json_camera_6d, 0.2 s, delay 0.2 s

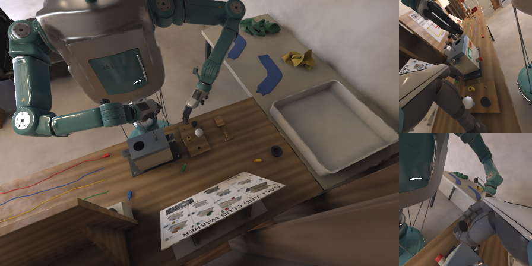R -206 -78 782, -7 26 96, 77 -60 22, 23, tips 15 28 124, 24 66 125, 7 66 125. L -26 -99 902, 0 51 86, 60 -69 41, 96, tips 15 22 117, 21 -115 119, 4 -116 120. Base. Camera 863, 0 -51 -86
{"right": {"position": [-0.206, -0.078, 0.782], "rotation": [-0.635, -0.756, 0.160, 0.769, -0.600, 0.221], "gripper": 0.023, "thumb": [0.015, 0.028, 0.124], "index": [0.024, 0.066, 0.125], "middle": [0.007, 0.066, 0.125]}, "left": {"position": [-0.026, -0.099, 0.902], "rotation": [-0.802, -0.512, 0.307, 0.597, -0.689, 0.411], "gripper": 0.096, "thumb": [0.015, 0.022, 0.117], "index": [0.021, -0.115, 0.119], "middle": [0.004, -0.116, 0.120]}, "base": [0.000, 0.000, 0.000]}

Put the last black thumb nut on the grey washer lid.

{"right": {"position": [-0.241, -0.040, 0.763], "rotation": [-0.839, -0.530, 0.122, 0.537, -0.772, 0.340], "gripper": 0.008, "thumb": [0.016, 0.041, 0.121], "index": [0.023, 0.059, 0.123], "middle": [0.006, 0.059, 0.122]}, "left": {"position": [-0.026, -0.099, 0.903], "rotation": [-0.803, -0.511, 0.307, 0.596, -0.690, 0.411], "gripper": 0.096, "thumb": [0.015, 0.022, 0.117], "index": [0.021, -0.115, 0.118], "middle": [0.004, -0.116, 0.120]}, "base": [0.000, 0.000, 0.000]}
